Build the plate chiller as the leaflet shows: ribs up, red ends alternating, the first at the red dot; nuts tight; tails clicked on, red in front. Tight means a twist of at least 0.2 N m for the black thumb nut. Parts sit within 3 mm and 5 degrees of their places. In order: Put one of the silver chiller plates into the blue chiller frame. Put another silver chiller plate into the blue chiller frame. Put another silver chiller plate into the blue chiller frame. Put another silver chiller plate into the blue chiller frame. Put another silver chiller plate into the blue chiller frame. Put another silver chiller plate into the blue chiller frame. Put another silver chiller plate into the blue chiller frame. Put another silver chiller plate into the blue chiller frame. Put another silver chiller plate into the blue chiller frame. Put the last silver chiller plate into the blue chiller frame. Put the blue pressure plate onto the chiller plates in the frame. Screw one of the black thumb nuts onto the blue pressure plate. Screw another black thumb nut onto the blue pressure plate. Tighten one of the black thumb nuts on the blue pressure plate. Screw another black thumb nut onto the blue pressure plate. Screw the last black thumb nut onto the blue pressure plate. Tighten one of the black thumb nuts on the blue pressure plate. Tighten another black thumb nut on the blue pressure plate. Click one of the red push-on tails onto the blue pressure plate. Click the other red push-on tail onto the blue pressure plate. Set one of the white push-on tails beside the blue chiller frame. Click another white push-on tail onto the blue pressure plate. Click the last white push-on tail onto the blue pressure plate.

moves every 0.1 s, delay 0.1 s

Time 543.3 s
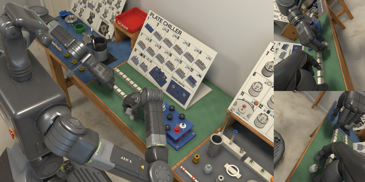C548 R495766458500600500435500576035t515522625i524571626m506572625r490540565l479539559e514733366 L465751485510598516413501549023t515480625i515426626m506457574r490460566l479461560e387701547

R499509500
R499505500
hold
R500500500
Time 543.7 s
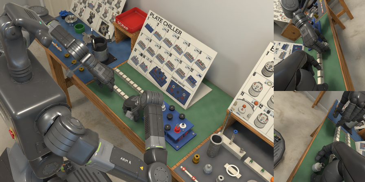C548 R495769458500600500435500576035t515522625i524571626m506572625r490540565l479539559e513734366 L465751485510598516413501549023t515480625i515426626m506457574r490460566l479461560e387701547

hold
hold
R499497499t499504500i500496500m500497500
R499496499t499506500i500494500m500495500
R499497499t500506500i500494500
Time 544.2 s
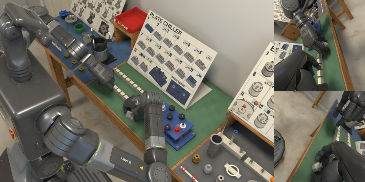C548 R495769458500600500435500576032t515523625i524569626m506570625r490540565l479539559e513734366 L465751485510598516413501549023t515480625i515426626m506457574r490460566l479461560e387701547

Rt500506500i500494500m500495500
Rt500505500i500494500m500495500
Rt500505500i500494500m500495500
Rt500505500i500493500m500495500
